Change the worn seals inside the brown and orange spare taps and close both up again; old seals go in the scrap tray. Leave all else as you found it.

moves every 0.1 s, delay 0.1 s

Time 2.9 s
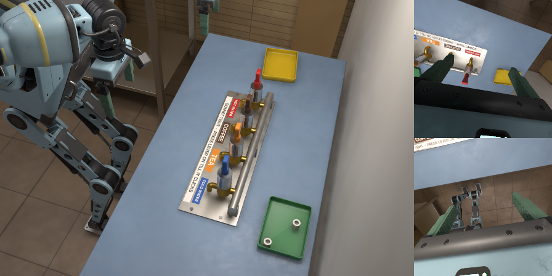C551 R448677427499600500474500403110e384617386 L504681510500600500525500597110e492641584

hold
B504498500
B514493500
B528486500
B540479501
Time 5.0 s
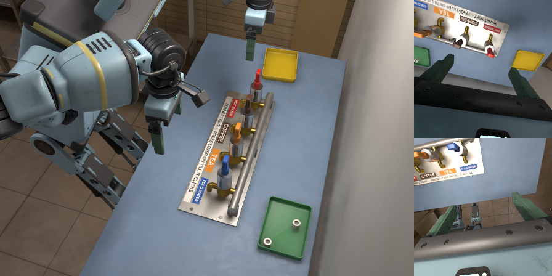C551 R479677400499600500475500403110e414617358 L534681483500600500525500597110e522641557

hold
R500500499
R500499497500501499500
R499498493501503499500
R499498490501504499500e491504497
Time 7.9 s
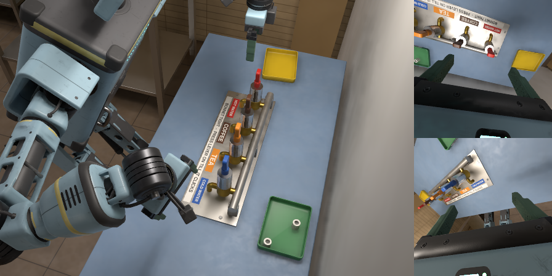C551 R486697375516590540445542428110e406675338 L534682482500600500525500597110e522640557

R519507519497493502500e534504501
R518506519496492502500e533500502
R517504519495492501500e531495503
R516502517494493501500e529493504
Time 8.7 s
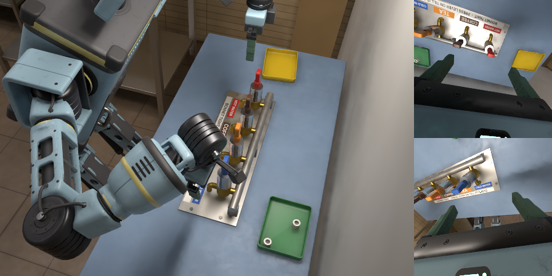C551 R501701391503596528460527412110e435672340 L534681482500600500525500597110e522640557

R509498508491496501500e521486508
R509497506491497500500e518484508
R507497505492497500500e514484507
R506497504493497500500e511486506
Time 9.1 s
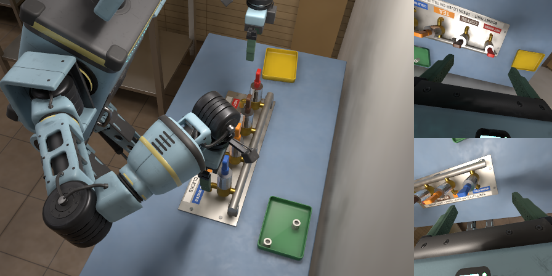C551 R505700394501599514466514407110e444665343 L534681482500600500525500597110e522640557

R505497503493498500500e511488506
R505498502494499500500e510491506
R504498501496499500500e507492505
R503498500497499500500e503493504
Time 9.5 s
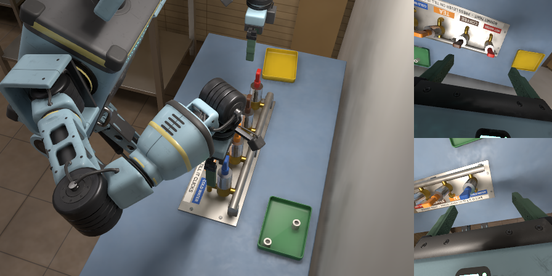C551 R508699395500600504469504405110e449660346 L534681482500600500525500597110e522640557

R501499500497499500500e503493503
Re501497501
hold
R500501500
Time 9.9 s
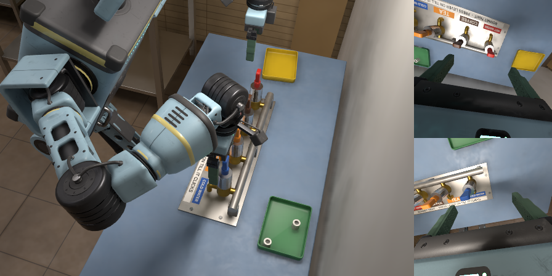C551 R509698396500600500470500405110e450657347 L534681482500600500525500597110e522640557

hold
hold
R509507498500500500460 L500504497500505500500
R520516496500500500460 L499508493500511500500
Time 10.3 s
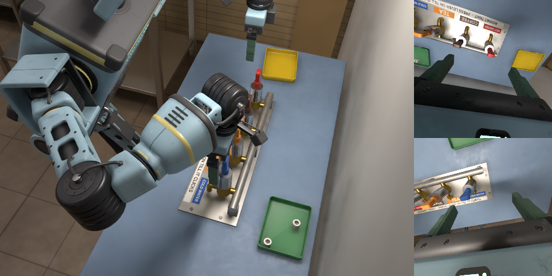C551 R509698396500600500470500405110e450658347 L534681482500600500525500597110e522640557

R530525494500500500460 L499513489500513500500
R537530492500500500460 L500516486500512500500
R540532491500500499460 L499519484500512500500
R540532491500500499473 L499521483500512500460
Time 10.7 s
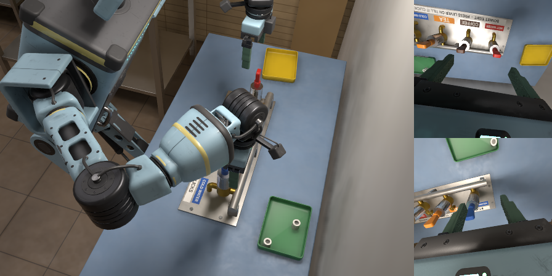C551 R521708393499600500470500405060e457662350 L534687478500600500541500591110e524643553

R540532491e525511517 L498522482500512500460
R541532492 L499522482500513500460
R541532492 L498522482500513500463
R540532491 L499520482500512500500
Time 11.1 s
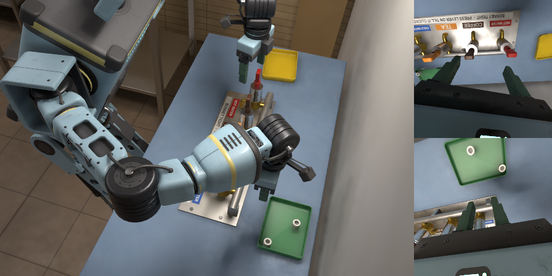C551 R539722389499600501470500405033e468668357 L533696470500600500558500581078e526649546

R540532491 L499518484500512500500
R538530492 L499516487499512500500
R529523495 L499512491499512500500
R520515497499501499500 L499507494500512500500
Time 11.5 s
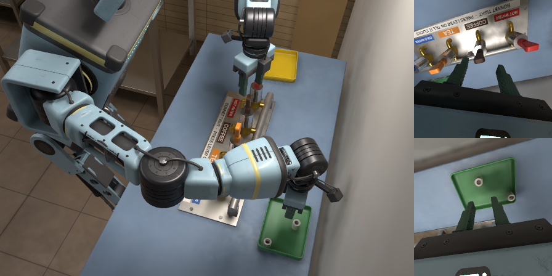C551 R554735386499600501470501405033e480676370 L532704464500600501571500571056e527653539

R510507498 L499503497500507500500
hold
L500500500
hold
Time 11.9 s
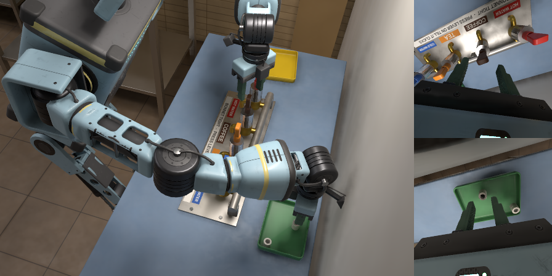C551 R561740384500600500469500405033e484678377 L532707461500600500580500561056e528655538

R500502500 L500502500500501500500
R500512500500499500500 L500511500500503500500
R499523501500499501500 L499523500500506500500e502510500
R500527502e502511506 L499535500500511500500e502516501
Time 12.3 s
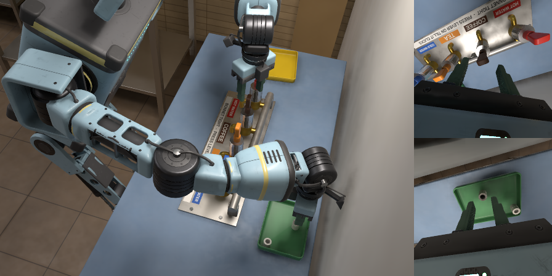C551 R561742384501600500470500405033e484679377 L532709461500600500581500559056e528656538

R500525501e502509505 L499541501500514500500e503520501
R500517500 L500536501499515500500
R500510499 L500526500499515500500
R500504500 L500517500500513500500
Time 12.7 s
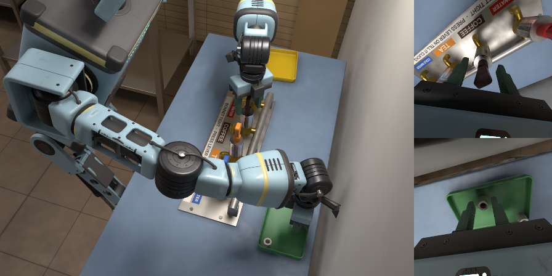C551 R561753385499600500470500405033e485684379 L532725462500600500591500542056e529664538

L500510500500509500500
L500504500500504500500
hold
hold
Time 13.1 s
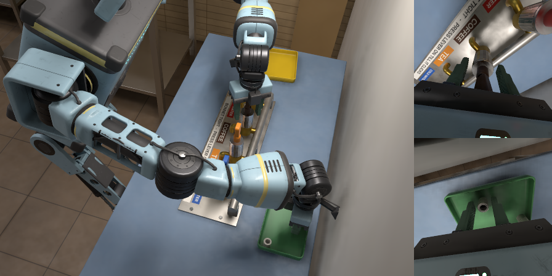C551 R561754385500600500470500405033e485684379 L532730462500600500596500529056e530667538

R500500500500500500479 L500500500500500500473
hold
hold
hold
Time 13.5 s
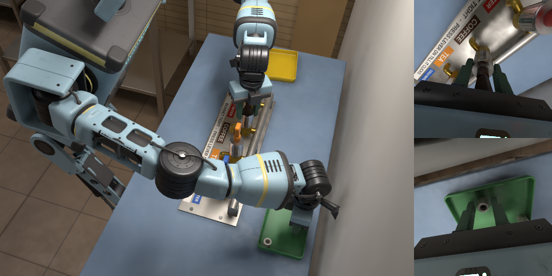C551 R561754385500600500470500405033e485684379 L532730462500600500596500529039e529667538

hold
hold
hold
hold
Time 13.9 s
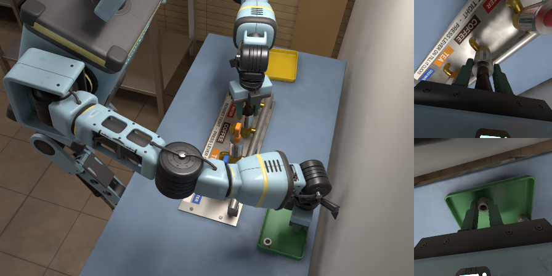C551 R561754385500600500470500405020e485684379 L532730462500600500596500529039e529667538

R500499500 L500499500500496500500
R500494500 L500499500500477500500
R500487500500500500490 L500499499500457500500
R500478500 L500500500500449500500
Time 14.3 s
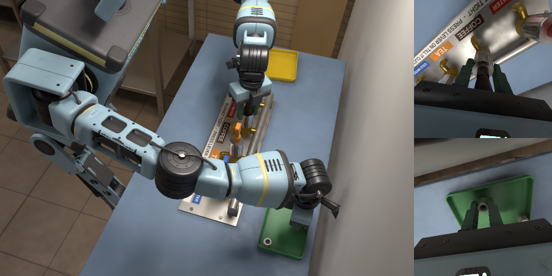C551 R561752385500600500470500405019e485684379 L532730462500600500587500550038e529667538

R500474500 L500500500500447500500e499494499
R500482500 L500500500500446501500
L500500500500447501500
L500500500501447501500
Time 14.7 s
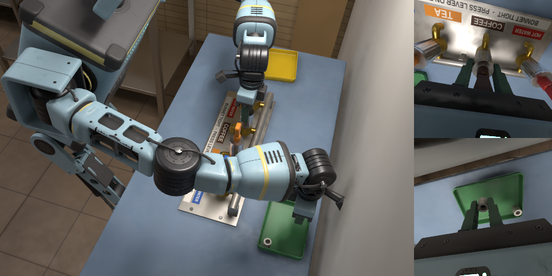C551 R561743385500600500470500405019e485679378 L532730462500600500524500597038e529665538

L500500500501447501500
L500500500500447500500e500495499
L500500500501447500500
L500500500501447500500
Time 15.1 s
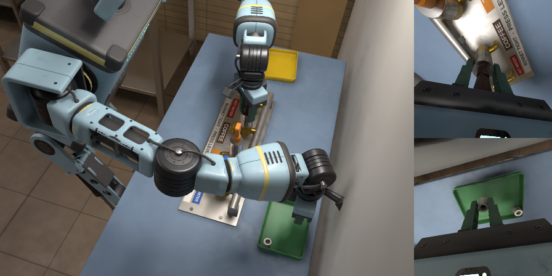C551 R561744385499600500470500405019e485679378 L532730462500600500447500585038e529664538

R501498500 L500500500501448501500
L500500500501448501500
L500500500501448501500e499494498
L500500500501447501500
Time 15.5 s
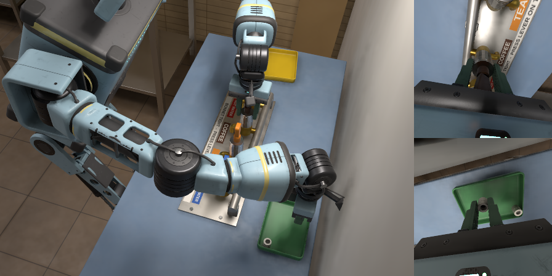C551 R561743385500600500470500405019e485679377 L532730462500600500402500521038e529663538

L500500500501447501500
L500500500501447501500
L500500500500447501500
L500500500500448501500e499493500
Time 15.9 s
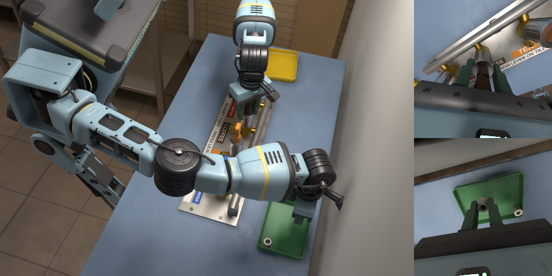C551 R561744385500600500470500405019e485679378 L532730462501600500417500444038e529661537

L500500500500448501500
L500500500500447501500
L500500500500447501500
L500500500500447501500
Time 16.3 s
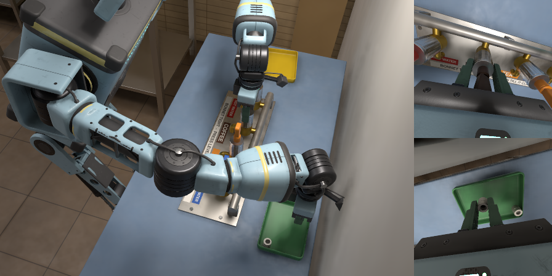C551 R561744385500600500470500405019e485679377 L532729462501600500483500401038e528659537

L500500500500448501500
L500500500500448501500e499491498
L500500500500447501500
L500500500501447501500
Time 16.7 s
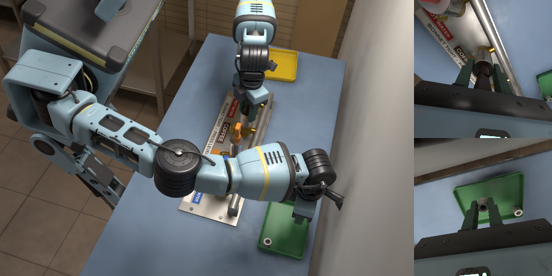C551 R561744385499600500470500405019e485679377 L532729462500600500559500419038e528656536

L500500500501452501510
L500500500500477501500
L500500500500507501500
L500500500500532500500
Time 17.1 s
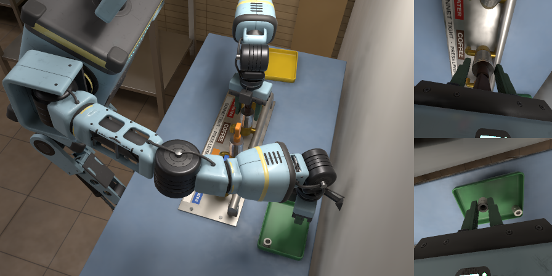C551 R561744385500600500470500405019e485680377 L532729462500600500590500456048e527654536

L500500500500548500500
L499500500500554500500
L500500500500554500500e501505502
L500500501500554500500
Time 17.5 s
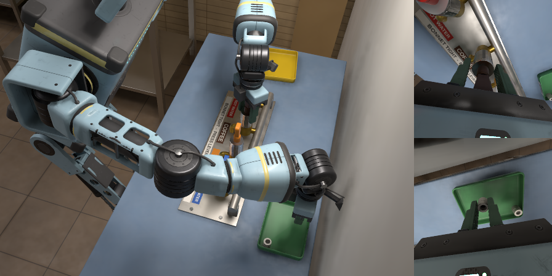C551 R561744385500600500470500405019e485680377 L532729461500600500539500408048e528657536

L500500500499555500500
L500501500499555500500
L500500500500555500500e500502500
L500500500500554500500
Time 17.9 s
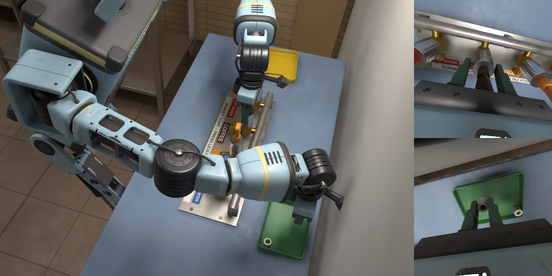C551 R561744385499600500470500405019e485679377 L532730462499600500458500409048e529660537

L500500499499554500500
L500502500499555500500
L501499500499555499500
L500500500500555500500
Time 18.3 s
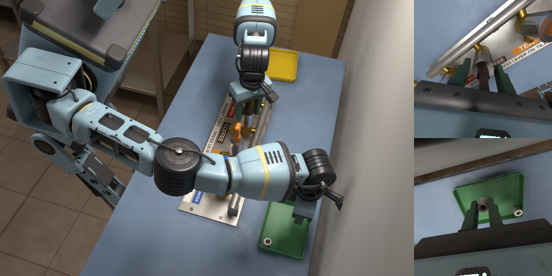C551 R561744385499600500470500405019e485679378 L532730462500600500408500460048e529662537

L500500500500554500500e500500500
L500500500499555500500
L500499500499555500500
L500500500500554500500
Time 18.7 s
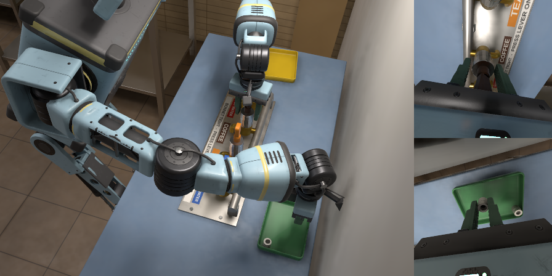C551 R561744385500600500470500405019e485679378 L532729462500600500414500551048e529663537

L500500500500554500500
L499500500500555500500
L500500500499555500500e500500501
L500500500499555500500
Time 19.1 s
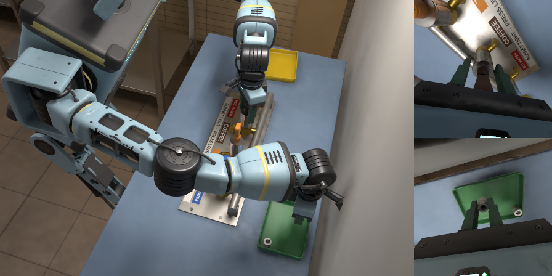C551 R561744385500600500470500405019e485679378 L532729462500600500480500598048e529665538

L500500500500550500500
L500500500500531500500
L501500500500511500500
hold
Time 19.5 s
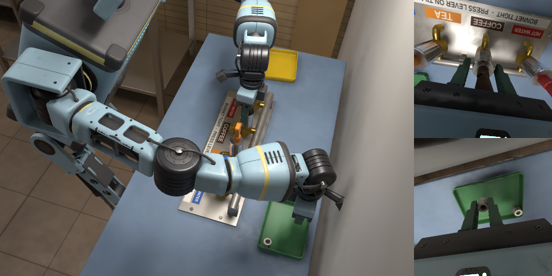C551 R561744385500600500470500405019e485679378 L532729462500600500537500593048e529666538

hold
L499500500500492500481
L499500500500482500500
L500500500500466500500
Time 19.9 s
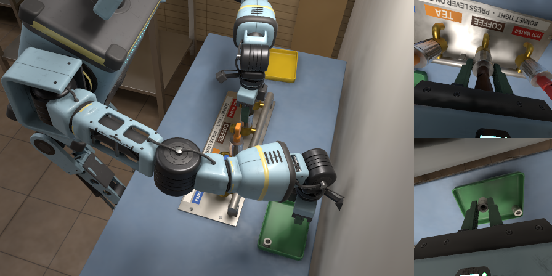C551 R561744385500600500470500405019e485679378 L532729462499600500530500595039e529666538

L500500500500452500500
L500500500501447500500e500496499
L500500500501446500500
L500500500501446500500
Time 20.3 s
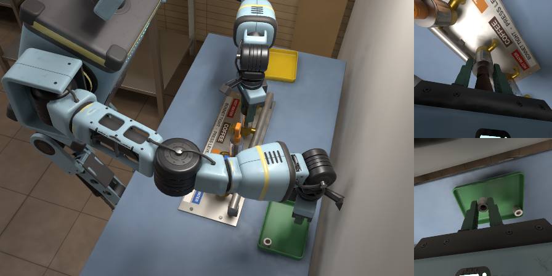C551 R561744385499600500470500405019e485679378 L532729462500600500460500592039e529665538

L500500500501446500500e499493498
L500500500501445501500
L500500500501445501500
L500500500501446501500
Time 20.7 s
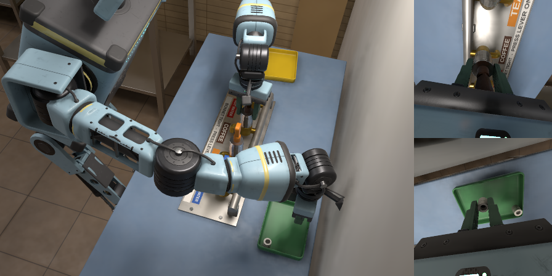C551 R561743385500600500470500405019e485679378 L532729462500600500405500532039e529663538

L500500500501446501500
L500500500501445501500e499493499
L500500500500445501500
L500500500500445500500
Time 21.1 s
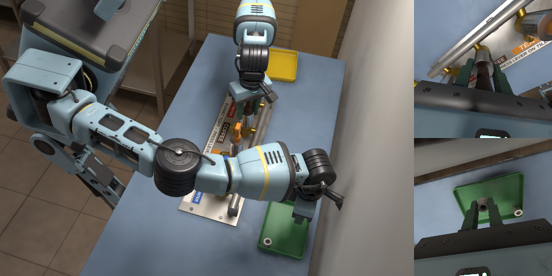C551 R561744385500600500470500405019e485679378 L532729462500600500412500452039e529661537

L500500500500446500500
L500500500500446500500
L500500500501445500500
L500500500501445501500e498491498
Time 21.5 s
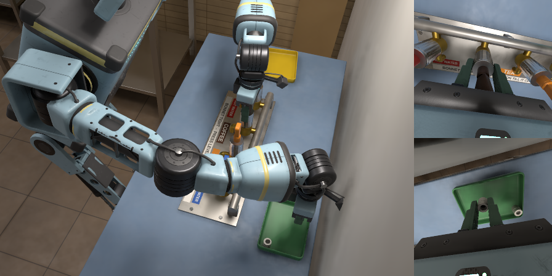C551 R561744385500600500470500405019e485679377 L532729462500600500466500406039e529659537

L500500500501445501500
L500500500501446500500
L500500500501446500500
L500500500501446500500
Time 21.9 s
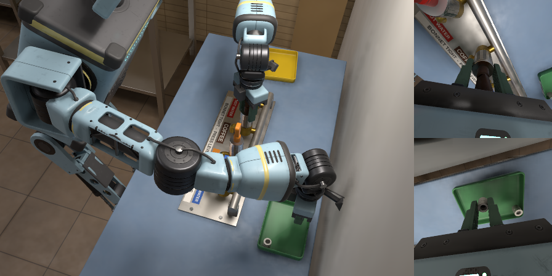C551 R561744385499600500470500405019e485679378 L532729462500600500547500412039e528656536

L500500500501450501510
L500500500501476501509
L500500500501506500500
L500500500500531500500
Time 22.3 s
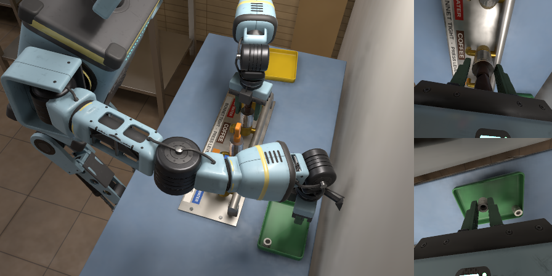C551 R561744385500600500470500405019e485679378 L532729462500600500589500454048e528655536

L500500500500548500500e501503501
L500500500500554500500
L499500500500555500500
L500499500499554500500
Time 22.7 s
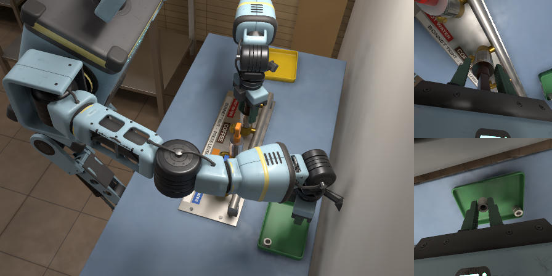C551 R561744385500600500470500405019e485680377 L532729461500600500538500407048e528657536

L500501501499554500500
L501500500499555500500e501504501
Re500499501 L500500500500555500500
L500499500500555500500
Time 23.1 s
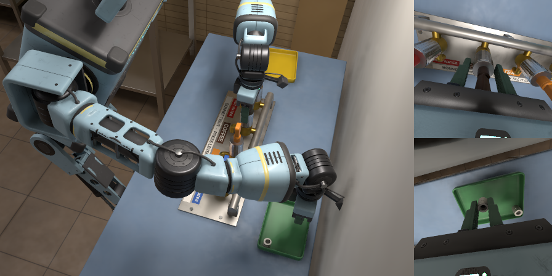C551 R561744385499600500470500405019e485680377 L532729462500600500457500410048e529659537

L500499499499555500500
L500503500500554500500
L500500500500554500500
L500499500499555500500
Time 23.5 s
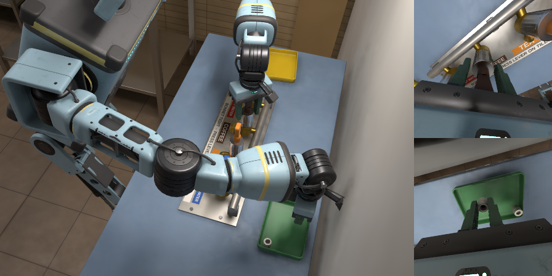C551 R561744385499600500470500405019e485679378 L532729462500600501404500471048e529661537

L500500500499555500500
L500501500500554500500e500501500
L500500500500554500500
L500499500499555500500
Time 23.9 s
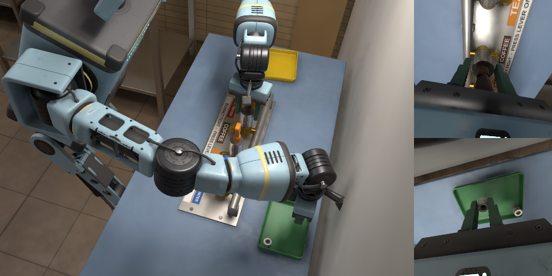C551 R561743385500600500470500405019e485679378 L532729462500600500414500551048e529663537

L500500500499555500500
L500500500500555500500
L500500500500555500500e500500499
L500500500500554500500
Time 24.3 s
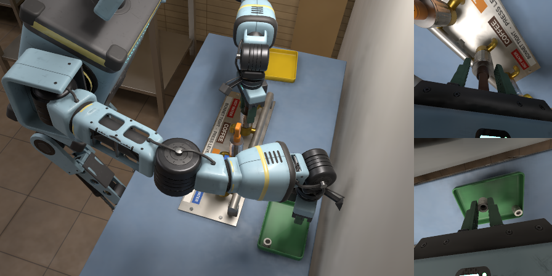C551 R561744385500600500470500405019e485679378 L532729462500600500471500596048e529665538

L500500500500550500500
L500500500500531500500
L500500500499511500500
L500500500
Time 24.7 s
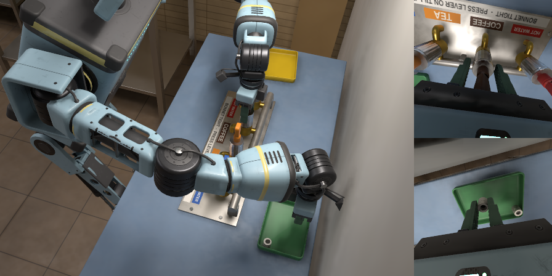C551 R561744385500600500470500405019e485679378 L532729462500600500539500592048e529666538

hold
L500500500500498500481
L500500500501492500500
L500500500501483500500
